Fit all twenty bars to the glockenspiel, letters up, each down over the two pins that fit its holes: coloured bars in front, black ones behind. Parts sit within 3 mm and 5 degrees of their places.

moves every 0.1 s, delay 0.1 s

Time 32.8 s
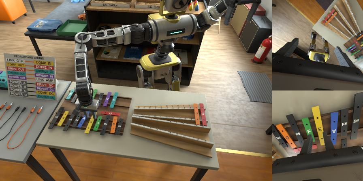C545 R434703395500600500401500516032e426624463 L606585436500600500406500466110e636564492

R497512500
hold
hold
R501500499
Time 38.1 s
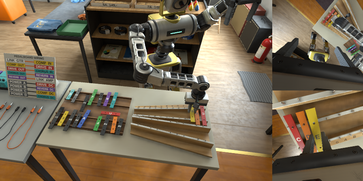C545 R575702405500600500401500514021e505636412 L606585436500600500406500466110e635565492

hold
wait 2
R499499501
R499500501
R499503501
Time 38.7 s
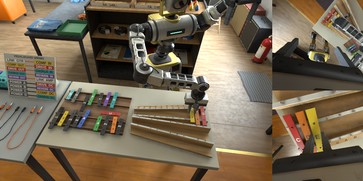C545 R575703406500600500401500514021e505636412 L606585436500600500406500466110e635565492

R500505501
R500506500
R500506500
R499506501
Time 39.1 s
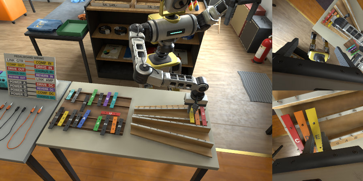C545 R575705406500600500401500514021e505637413 L606585436500600500406500466110e635565492

R500506501
R500505500
R500504500
hold
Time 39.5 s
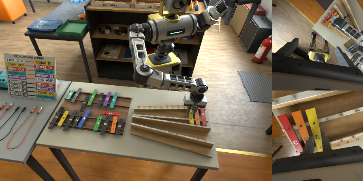C545 R575707406500600500401500514022e505638413 L606585436500600500406500466110e635565492

hold
R500500500
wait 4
R500500500500500500515
R500500500500500500504
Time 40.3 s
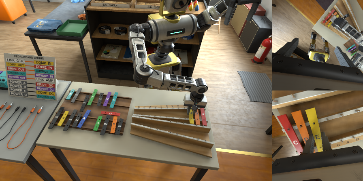C545 R575707406500600500401500514024e505638413 L606585436500600500406500466110e635565492

hold
hold
R500496500
R499489500
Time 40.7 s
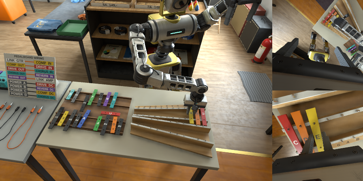C545 R575707406500600500401500514025e505638413 L606585436500600500406500466110e635565492

R493483501
R482481503
R468484506
R454490508
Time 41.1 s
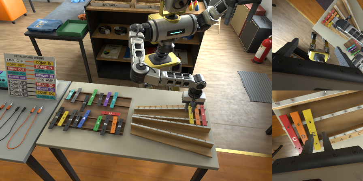C545 R570700407500600499401500514025e501635412 L606585436500600500406500466110e635565492

R446496510501501500507
R443499511
R442500511
R442501511500500501500
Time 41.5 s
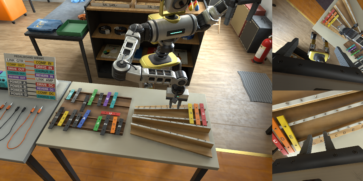C545 R548698411501600500401501515032e479633414 L606585436500600500406500466110e635565492

R443500510
R444499509
R444499509
R444499510
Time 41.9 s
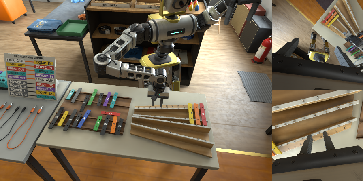C545 R523698415500600499401500515032e456631424 L606585436500600500406500466110e635565492

R445499510
R445499510
R445500511
R445501513500501500500
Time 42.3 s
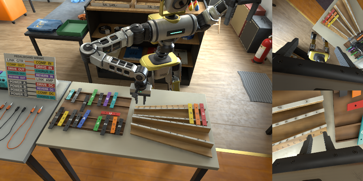C545 R500697419500600500401500515032e436628443 L606585436500600500406500466110e635565492

R445502515
R445502518e480489559
R445501521e487490562
R447500522e493491561
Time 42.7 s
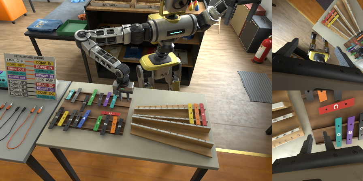C545 R476698425501600499401501515032e425623467 L606585436500600500406500466110e635565492

R447500523
R448499524500501501500
R448500525
R448501526e510489543
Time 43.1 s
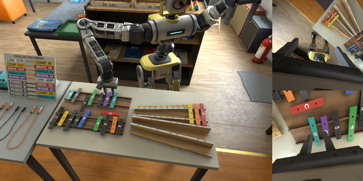C545 R454698435500600499401500516032e423618493 L606585436500600500406500466110e635565492

R450504526e510492538
R453506526e510494530
R460512522e508498521
R469519515e503502508
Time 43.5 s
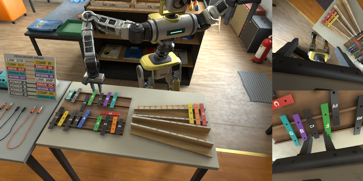C545 R433700446500600499401500517032e427614510 L606585436500600500406500466110e636564492

R481520508e499504499
R492516504e498505496
R498511502
hold
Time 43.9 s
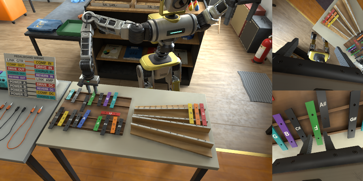C545 R426707449500600500401500516032e427615511 L606585436500600500406500466110e636564492

hold
hold
R501502499
R502504498
R501510498
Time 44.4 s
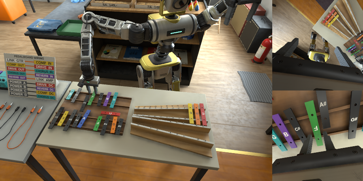C545 R426708449500600500401500516032e427616511 L606585436500600500406500466110e636564492

R500514499
R500511500
R500505500500501500468
hold
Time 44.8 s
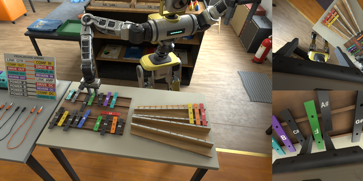C545 R426713449500600500401500516032e426617508 L606585436500600500406500466110e636564492

hold
hold
R500499501
R500492501
R501483500
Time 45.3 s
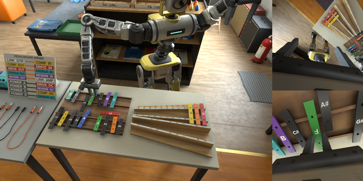C545 R426713449500600500401500517021e426617508 L606585436500600500406500466110e636564492

R507472496500499500500e504494509
R514466492500497500500e504494508
R527468486500493500500
R538476480500487500500
